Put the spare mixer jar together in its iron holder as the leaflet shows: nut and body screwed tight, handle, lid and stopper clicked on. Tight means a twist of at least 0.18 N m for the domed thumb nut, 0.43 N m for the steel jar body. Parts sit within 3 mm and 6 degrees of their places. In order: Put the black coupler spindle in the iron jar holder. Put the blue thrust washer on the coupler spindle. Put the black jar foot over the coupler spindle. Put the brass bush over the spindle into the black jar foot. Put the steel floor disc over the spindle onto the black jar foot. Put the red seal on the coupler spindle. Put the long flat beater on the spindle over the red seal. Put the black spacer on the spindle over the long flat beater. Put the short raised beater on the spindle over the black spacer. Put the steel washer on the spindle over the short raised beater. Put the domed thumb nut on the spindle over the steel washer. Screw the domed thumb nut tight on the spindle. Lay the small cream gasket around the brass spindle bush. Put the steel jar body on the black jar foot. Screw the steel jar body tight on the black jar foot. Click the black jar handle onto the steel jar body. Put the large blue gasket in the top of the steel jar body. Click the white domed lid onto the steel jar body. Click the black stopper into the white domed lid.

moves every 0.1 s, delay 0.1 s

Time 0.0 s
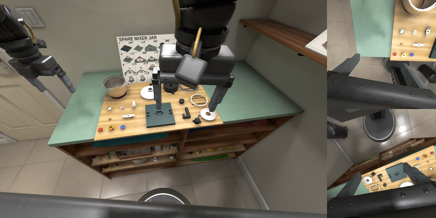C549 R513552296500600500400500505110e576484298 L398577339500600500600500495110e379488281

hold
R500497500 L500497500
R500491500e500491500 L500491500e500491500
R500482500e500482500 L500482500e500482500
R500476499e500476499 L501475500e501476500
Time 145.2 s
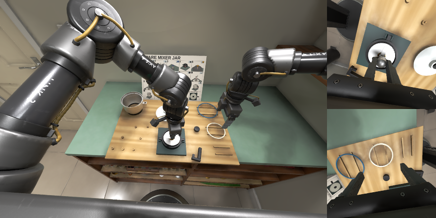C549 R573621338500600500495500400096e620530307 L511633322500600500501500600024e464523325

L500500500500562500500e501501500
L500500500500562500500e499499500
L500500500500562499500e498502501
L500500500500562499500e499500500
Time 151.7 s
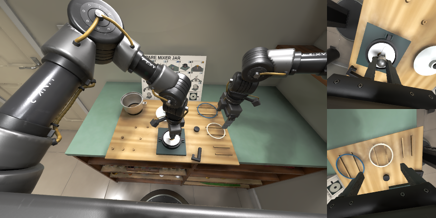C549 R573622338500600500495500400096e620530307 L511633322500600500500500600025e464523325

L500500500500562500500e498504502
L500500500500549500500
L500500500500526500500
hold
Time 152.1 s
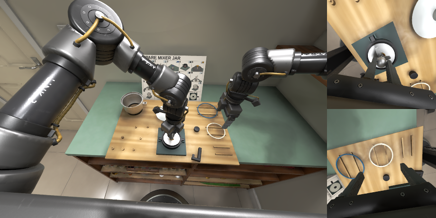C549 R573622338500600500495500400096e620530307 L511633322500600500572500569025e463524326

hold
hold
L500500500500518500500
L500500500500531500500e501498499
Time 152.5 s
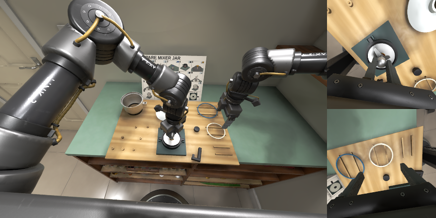C549 R573622338500600500495500400096e620530307 L511633322500600500577500564024e463524326

L500500500500526500500
hold
L500500500
hold
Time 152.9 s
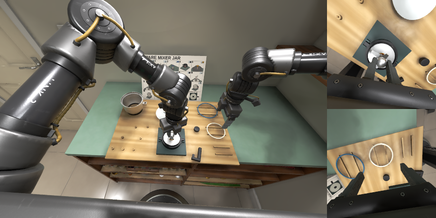C549 R573622338500600500495500400096e620530307 L511633322500600500592500538025e464523325

hold
L500500500500517500500
L500500500500531500500
L500500500500525500500
hold
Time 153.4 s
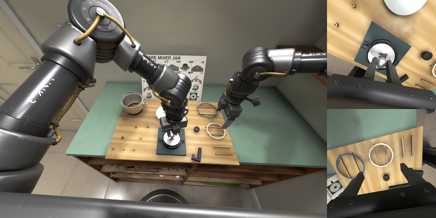C549 R573622338500600500495500400096e620530307 L511633322500600500598500518025e465522325

hold
hold
L500500500500500500515
L500500500500500500512
hold
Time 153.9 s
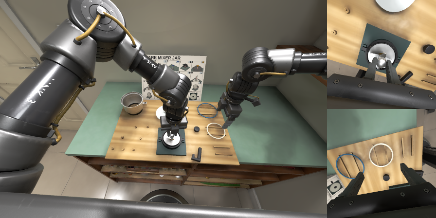C549 R573622338500600500495500400096e620530307 L511633322500600500600500510028e465522324

hold
L499494500500499500500
L498484501500496500500
L494478504500487500500
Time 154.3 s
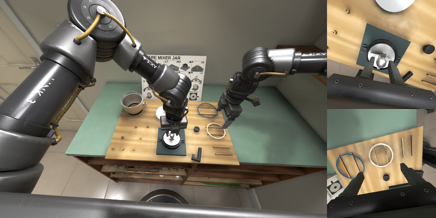C549 R573622338500600500495499400096e620530307 L511632322500600500599500510036e465521324

L487480508500473500500
L482484511500462499500
L478488514500455500500
L478491515500452500500
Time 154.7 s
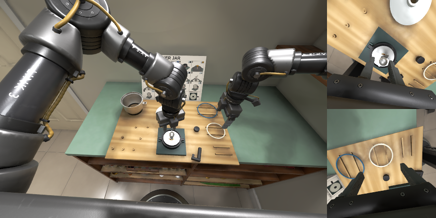C549 R573622338500600500495500400096e620530307 L507624326500600500591500543036e457517325

L478493515500451500500
L478494515500451500500
L478495515500451500500e476502503
L477495515500450500500
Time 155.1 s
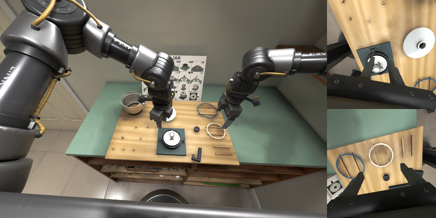C549 R573622338500600500495500400096e620530307 L498621332500600500542500591036e445518327

L477496515500450500500
L478497515500451500500
L478497515500451501500
L478497514500452501500
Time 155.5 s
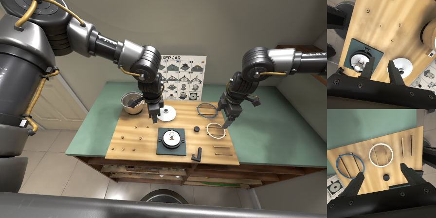C549 R573621338500600500495500400096e620530307 L487619339500600500464500593036e433520329

L478498514500451500500e479504500
L478498514500452500500
L477498515500451500500
L478499515500451500500
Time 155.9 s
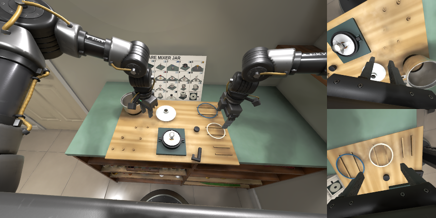C549 R573622338500600500495500400096e620530307 L479618344500600500417500556036e426522329

L478500515500451500500
L478500515500451501500
L478500514500452501500e483505498
L478500514500451500500e485505498
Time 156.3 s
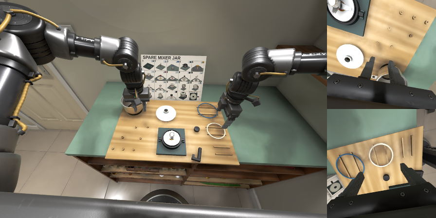C549 R573622338500600500495500400096e620530307 L470618350500600500401500488036e417526329

L478500515500451500500e485506498
R501505500500498500514 L478501515500452500500e487505498
R503514499500493500500 L478503515500452501500e488505498
R505524499500489500500 L479504514500454501500e491503498
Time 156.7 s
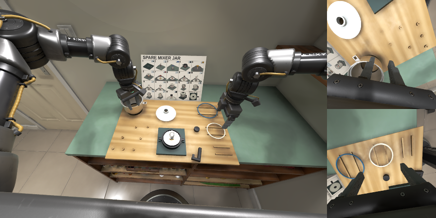C549 R573622338500600500496500400097e620530307 L461618357500600500431500427036e411528328

R505531499501488500500 L482504512500460500500e493500498
R505530499500490500500 L487504509501469500500e493501498
R503525499500493500500 L490506506500477500500e496505500
R501515500 L493506504500486500500
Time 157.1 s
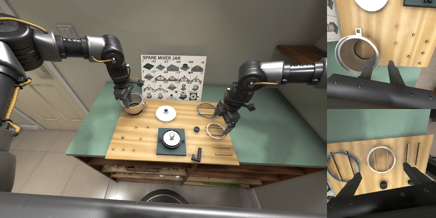C549 R575634338500600499512499401110e621537308 L453620361500600500482500402036e407529327

R500507500 L496503502500494500500
hold
hold
hold
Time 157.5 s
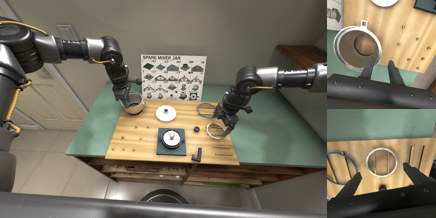C549 R575638338500600500514500401110e621540309 L451622363500600500495500400036e407530327

R500499499500499500500
R500501500
R500510500
R501521499
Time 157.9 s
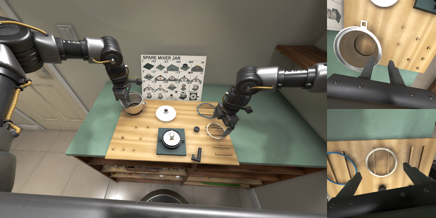C549 R575638338500600500515500401110e620540309 L451622363500600500495500400036e407530327

R501526499
R500524500
R500517500
R500510500
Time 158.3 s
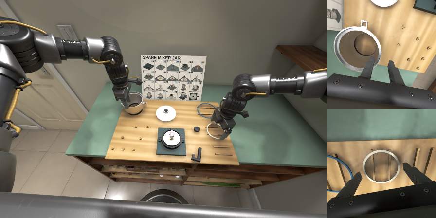C549 R576647338500600499515499401110e620546310 L451622363500600500495500400036e407530327

R499504500
hold
hold
R500500500500500500460
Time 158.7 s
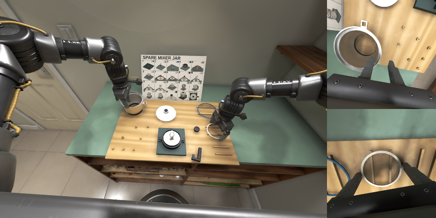C549 R575650338500600500515500401110e619548311 L451622363500600500495500400036e407530327

R500500500500500500460
R500500500500500500460
R500500500500500500460
R500500499500500500490
R500499499500500500490
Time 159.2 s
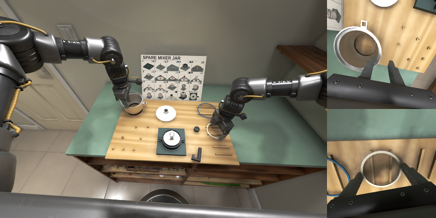C549 R575650338500600500515500401101e619548311 L451622363500600500495500400036e407530327

R501499500500500500490
hold
R500500500
hold
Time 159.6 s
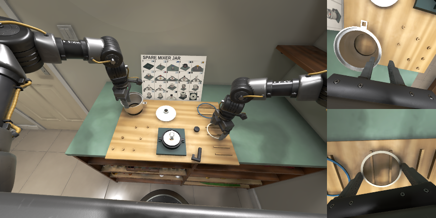C549 R576650338500600500515500401101e619548310 L451622363500600500495500400036e407530327

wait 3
R499489499
R495478499
R482470496e491478504
R469468492
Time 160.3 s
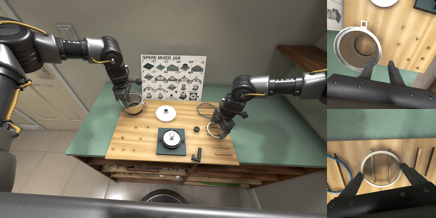C549 R575646338500600500515500401101e620546310 L451622363500600500495500400036e407530327

R456469489
R447471487
R443476486 L500500500
R442479486e452485518
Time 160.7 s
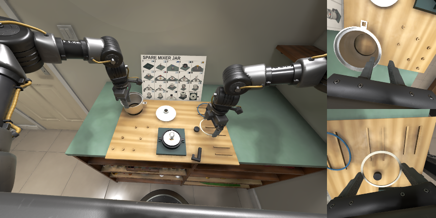C549 R558633334500600500515500401101e610537315 L451622363500600500495500400036e407530327

R441482486499500500500e449484516
R440485485
R440489485
R441494485
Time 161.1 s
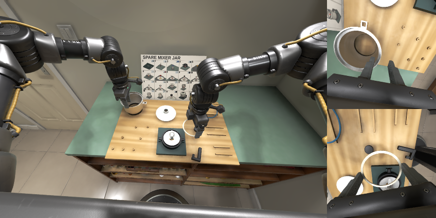C549 R531624327500600499515499401101e583530323 L452621363500600500495500400036e407530327

R451504487
R463513490
R479521495
R493526498
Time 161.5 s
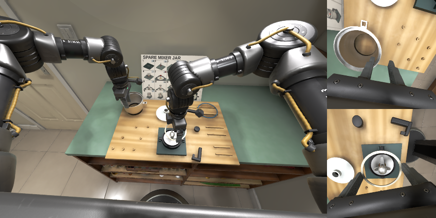C549 R512627322501600499515499401101e567535326 L452621363500600500495500400036e407530327

R500526500e497517503
R501521500
R500512500
hold
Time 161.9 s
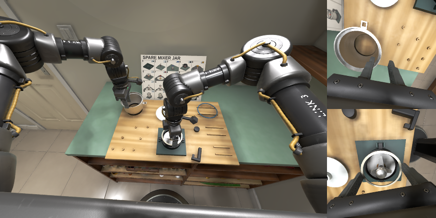C549 R511636322500600499515499401101e565541326 L452622363500600500495500400036e407530327

R500500500
hold
hold
hold
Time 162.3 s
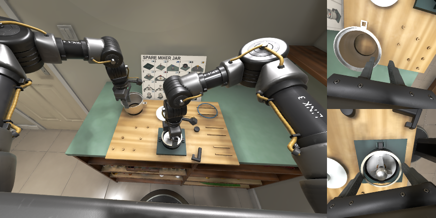C549 R511637322500600499515499401101e566541327 L452622363500600500495500400036e407530327

R500505500
R500509500
R500510500
R500506500
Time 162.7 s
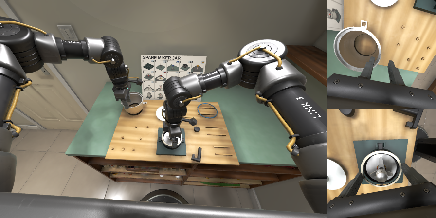C549 R511639322500600499515499401101e565543327 L452622363500600500495500400036e407530327

R501505500
R501505500
hold
hold
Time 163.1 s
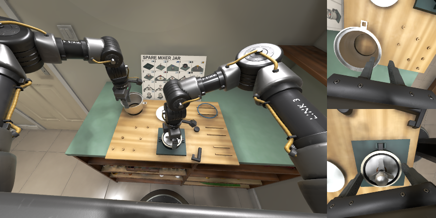C549 R511642322500600499515499401101e565545327 L452622363500600500495500400036e407530327

hold
R500500500500492500500
R500500500500484500500
R500500500500487500500
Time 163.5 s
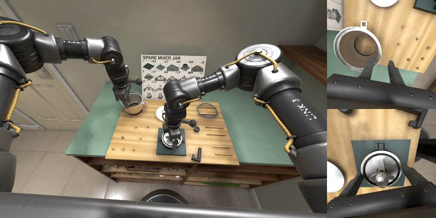C549 R511642322500600499519499402101e565545327 L452622363500600500495500400036e407530327

R500500499500495500514
hold
hold
hold
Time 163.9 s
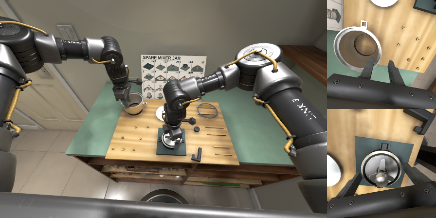C549 R511642322500600499530499405110e565545327 L452622363500600500495500400036e407530327

R500497500 L500500500500501500540
R500488500 L500499502500508500540
R500477500 L500498504500518500540
R501468500 L501498507500529500526
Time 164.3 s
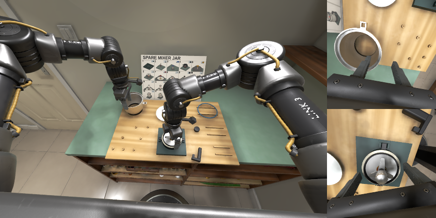C549 R511639322500600499530499405110e565543327 L452621363500600500487500401063e407530327

R504464499499501500500e507469495 L501498508500538500500
R519465499500503500500e522470494 L501498510500544500500
R536470499500506500500e538474492 L501498511500548500500
R551478498500508500500e552482490 L501498512501549500500
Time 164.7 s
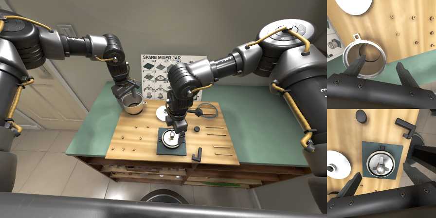C549 R517625322500600499527499404110e570532325 L452621367500600499436500423081e411528328

R560484498500510500500 L502498512501550500500
R564490497500510500500 L502498512500550500500e511497502
R564494497500511500500 L501498512500550500500e508503503
R562497497500510500500 L500499511500550500500e507505503
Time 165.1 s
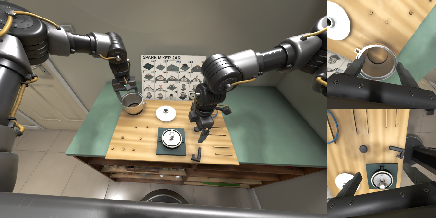C549 R544619321499600500512500401110e600526317 L452620373500600499400500492081e416526328

R561499497500510499500e554492470 L500499512501551500500e507504503
R555502497500509499500e545492471 L501500511500550500500e508504502
R546504498500508500500e537499474 L501500511500549500500e509503503
R533508498500506500500 L500500510500544500500e507504502
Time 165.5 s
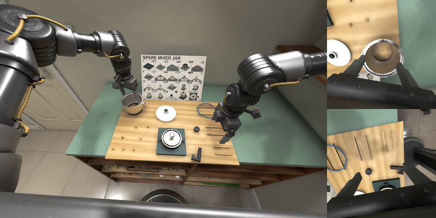C549 R564619320500600500500500400110e616524308 L453620377500600500415500552081e419527329

R521509499500504499500 L500501509500538500500e506505502
R509506500 L500502507500528500500
R502502501 L499502505500519500500
R500500500500500500500 L499501503500510500500
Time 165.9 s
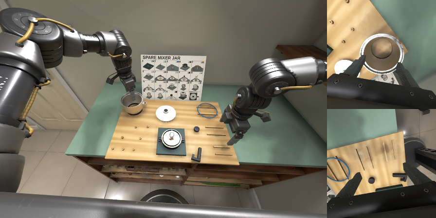C549 R572622319500600500495500400110e624527302 L453620380500600500449500586081e422528330

hold
hold
hold
hold
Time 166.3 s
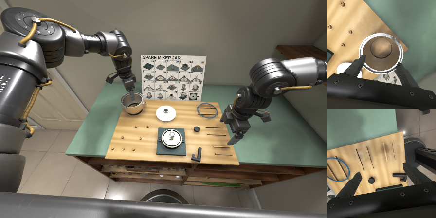C549 R572622320500600500495500400110e625527303 L453620381500600500454500589081e423528330

L500504499500507499500
L500509498500513499500e494509501
L500517499501514500500e495517503
L499523499500511500500
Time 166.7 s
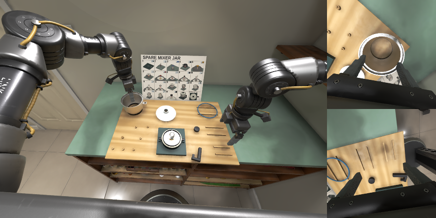C549 R572622320500600500495500400110e625527303 L453623380500600500465500594081e422530331

L499522500500506500500
L500518500
L501513500
L500508499
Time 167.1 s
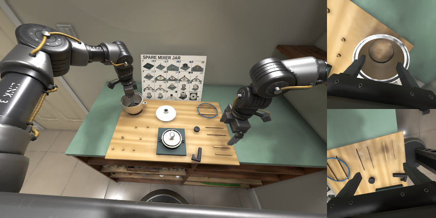C549 R572621319500600500495500400110e625527302 L453632380500600500472500596081e422537332

hold
L500501500500500500521
L500500500500501500500
L500500500500502500500
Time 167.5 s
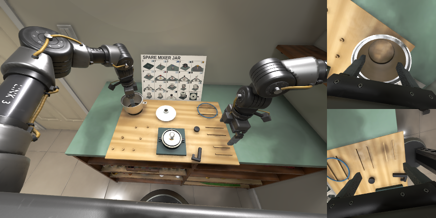C549 R572621320500600500495500400110e625527302 L453633380500600500473500596094e422537332

hold
hold
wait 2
L501488498500498500500
L504476495500493500500
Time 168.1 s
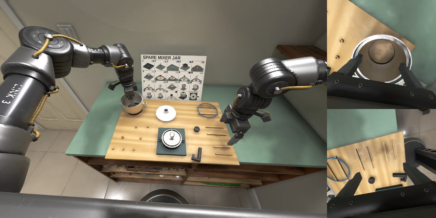C549 R572621320500600500495500400110e625527302 L453633380500600500474500596097e422537332

L514468486500479500500
L524469476500463500500
L533471468500451500500
L536475465500446500500
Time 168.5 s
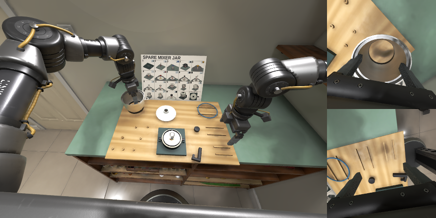C549 R572621319500600500495500400110e625527302 L458622375500600500447500585097e420531331

L535479465500446500500
L534482466500447499500e509489499
L534484466500448499500e514483498
L534485466500449500500e520480497
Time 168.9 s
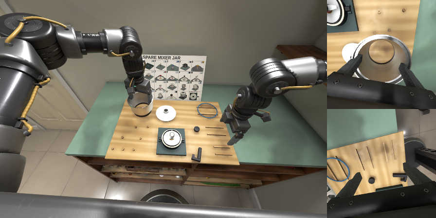C549 R572622319500600500495500400110e625527302 L474613359500600501401500515097e423527330

L535486465499448500500e524481497
L535487465499446500500e526481496
L535489464500445500500e527483496
L535490464500445500500e530482494
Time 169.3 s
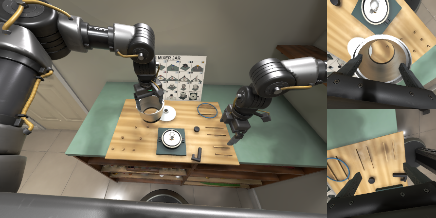C549 R572622320500600500495500400110e625527302 L486608347499600501413500451097e431521329

L535492465500446500500e532484493
L535494464500445500500e534487493
L535498465500446500500e535489492
L532504468499451500500e532495494
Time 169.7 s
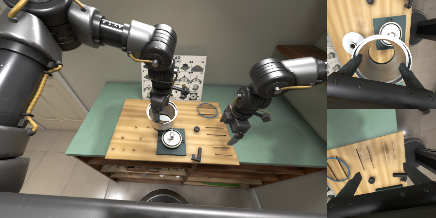C549 R572622320500600500495500400110e625527302 L501605332499600501473501404097e444515326

L523513476499463500500e525506498
L512521487500480500500e515517504
L504526496500493499500e508520506
L500525500
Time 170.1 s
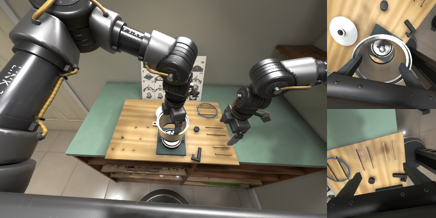C549 R572622320500600500495500400110e624527303 L510610322498600500526501403097e455517326

L499518500500500500500
L500508499
L500501499
hold
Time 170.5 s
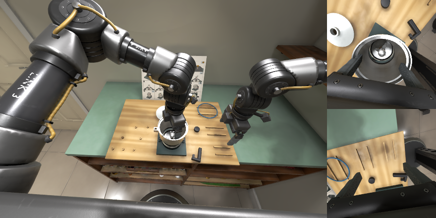C549 R572622319500600500495500400110e625527302 L511618322499600500527500404097e457523327

hold
L500505500
L500510500
L501510500
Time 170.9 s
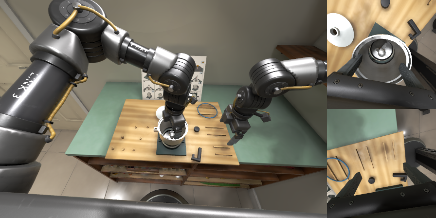C549 R572622320500600500495500400110e625527302 L511619322499600500527500404097e457523327

L501506500
hold
hold
hold
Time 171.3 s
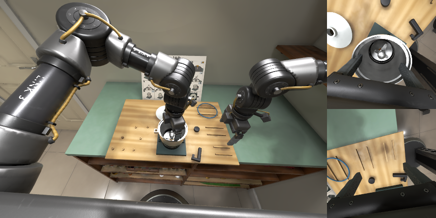C549 R572622320500600500495500400110e625527303 L511622322498600500527500404097e457526328

L499500500500523500500
L499500500500547500500
L500500500500558500500e504487495
L500500500500559500500
